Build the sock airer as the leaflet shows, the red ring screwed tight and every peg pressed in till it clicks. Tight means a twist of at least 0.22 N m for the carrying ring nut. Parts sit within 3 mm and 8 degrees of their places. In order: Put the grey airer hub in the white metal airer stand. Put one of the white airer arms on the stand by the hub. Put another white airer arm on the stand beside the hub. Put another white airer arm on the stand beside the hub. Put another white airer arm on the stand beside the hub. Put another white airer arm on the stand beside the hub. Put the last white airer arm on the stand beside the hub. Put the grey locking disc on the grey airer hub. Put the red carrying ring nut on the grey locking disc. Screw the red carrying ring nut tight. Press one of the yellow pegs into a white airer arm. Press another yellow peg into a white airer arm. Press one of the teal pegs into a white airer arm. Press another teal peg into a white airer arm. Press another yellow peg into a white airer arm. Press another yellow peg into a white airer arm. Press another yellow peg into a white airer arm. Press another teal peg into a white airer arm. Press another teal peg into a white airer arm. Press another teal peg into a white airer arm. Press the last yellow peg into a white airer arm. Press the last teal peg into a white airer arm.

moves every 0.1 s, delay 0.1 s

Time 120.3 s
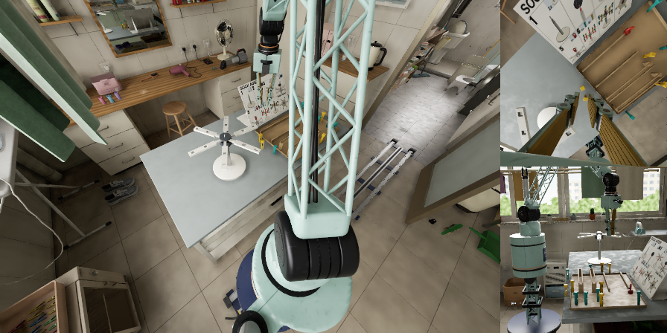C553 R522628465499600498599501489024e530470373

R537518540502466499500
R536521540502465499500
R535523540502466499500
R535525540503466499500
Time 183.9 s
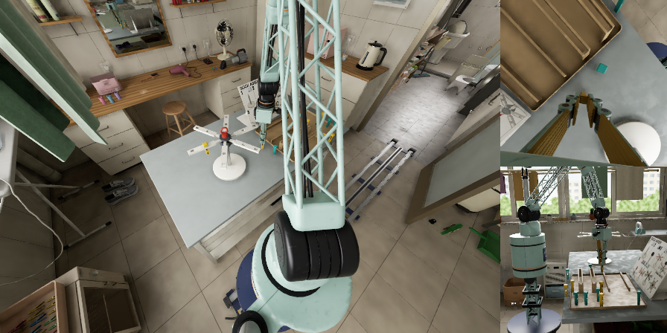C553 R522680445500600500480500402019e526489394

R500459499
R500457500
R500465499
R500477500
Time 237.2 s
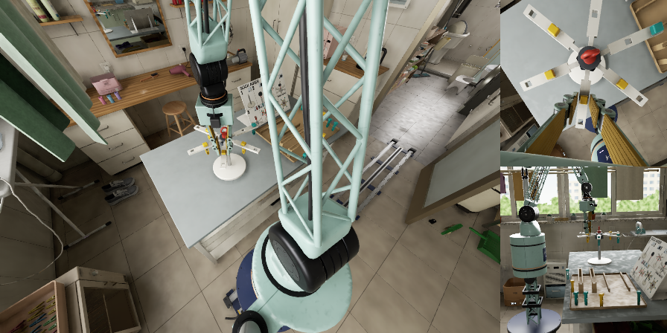C553 R472636379499600501600501504031e504449328

hold
hold
R502488501
R507476503500499500500
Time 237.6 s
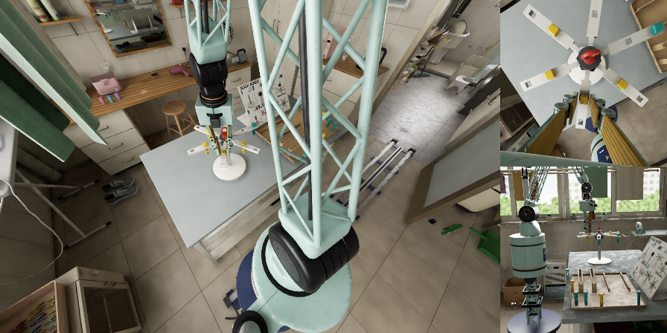C553 R472636379499600501600501504031e504449328

R519474509500497500500
R531482517500495500505
R543490524499493499500
R552495526499492499500
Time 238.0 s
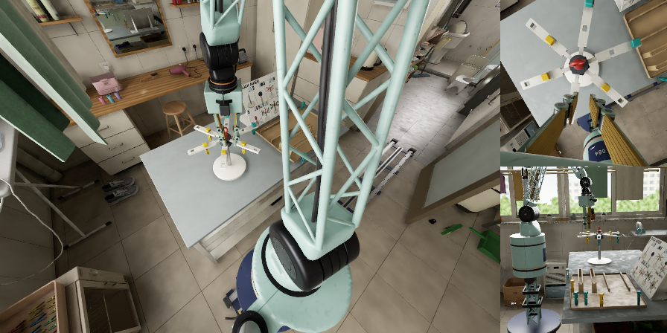C553 R482626385498600501600502510031e512446322

R555499530500492499500
R557499529501492498500
R557500529501491497500
R557501530501491496500
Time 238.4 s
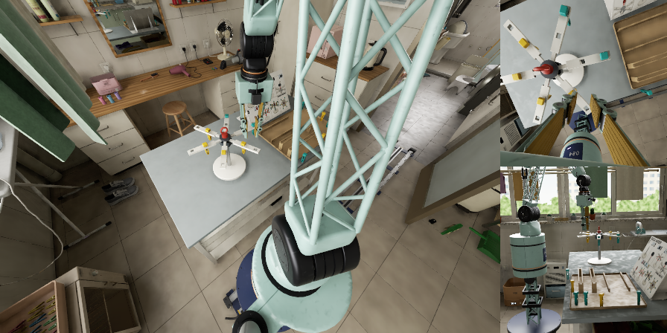C553 R506625398496600499597504523036e523446328

R559502531501491496500
R559504530502491496500
R559507530502491496500
R558510530501491497500
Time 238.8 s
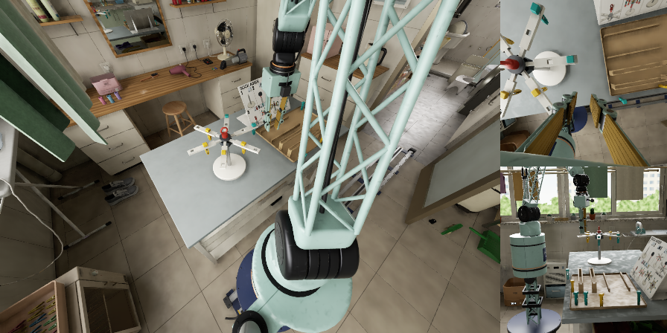C553 R528625410497600499594503535036e534449337

R558513529501491497500
R558516530501491496500
R556518529502491496500
R556520529502491497500
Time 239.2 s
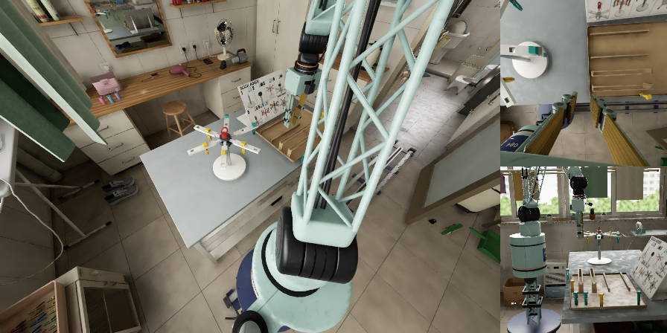C553 R556631425497600499587503549036e546455349

R556523528502491497500
R555526528502491497500
R553528527501491497500
R553528527501491497500
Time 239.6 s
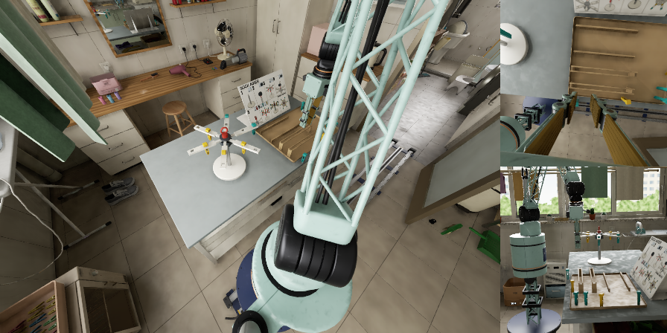C553 R580642437497600499579503561036e560465364

R553529528502491497500
R553529528503491497500
R553530527503492497500
R552530527502492497500
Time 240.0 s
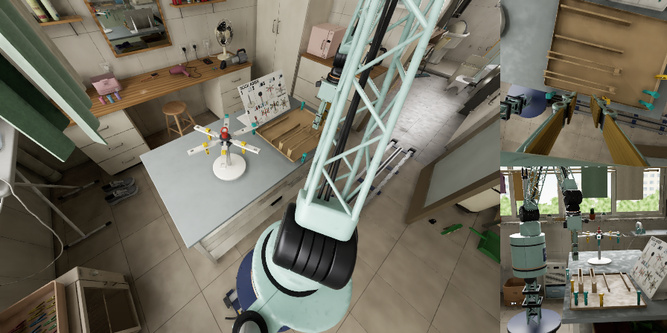C553 R603654450498600498570503572036e575479377

R545530523502492497500
R535531518502494497500
R521528510503497497500
R509523505
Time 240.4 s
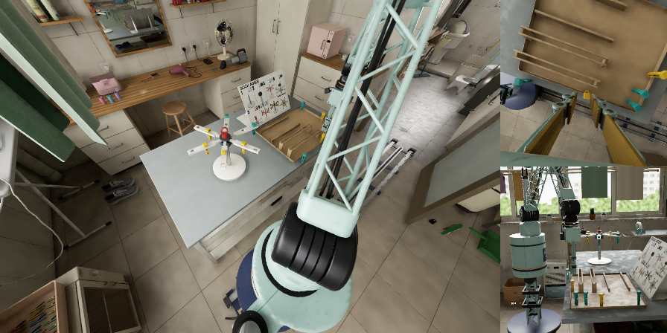C553 R620667459499600498562502578036e587494387

R502513501502500498500
hold
hold
hold
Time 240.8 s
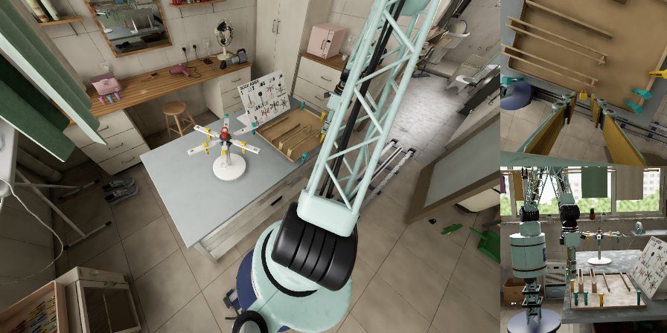C553 R622672460500600500562500579036e590498390

hold
hold
R501508499500499500500
R501516499
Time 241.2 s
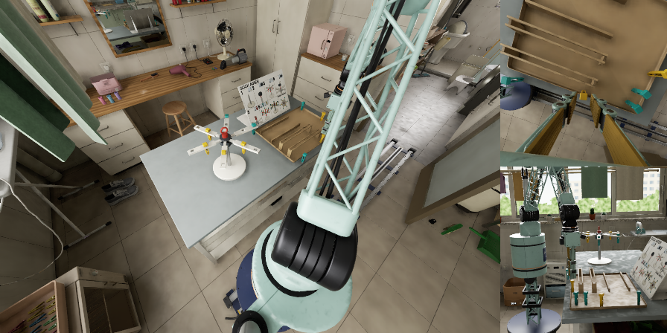C553 R622672460500600500562500579036e589497390

R501518500
R500514500
R500508500
hold
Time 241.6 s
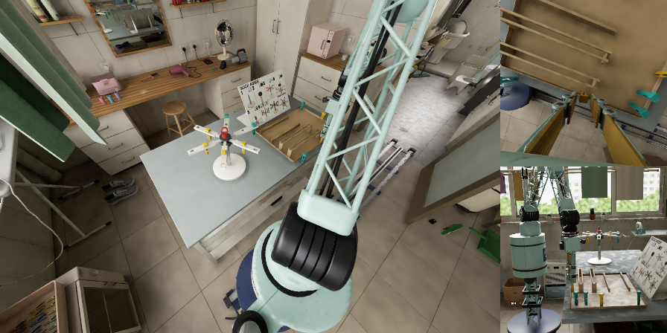C553 R622678459500600500561500579036e591502393

hold
R500499500500500500464
R500500500
hold
hold
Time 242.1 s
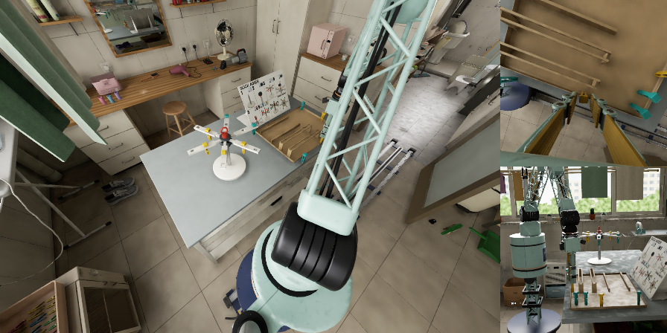C553 R622679459500600500561500579036e591502393

hold
hold
hold
hold
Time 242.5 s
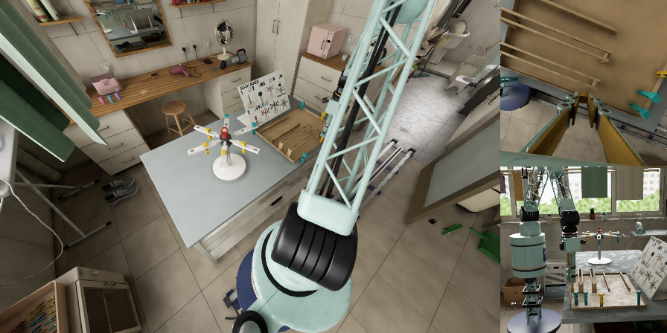C553 R622679459500600500561500579021e591502393

R500487500
R500473500
R500461499
R500460500
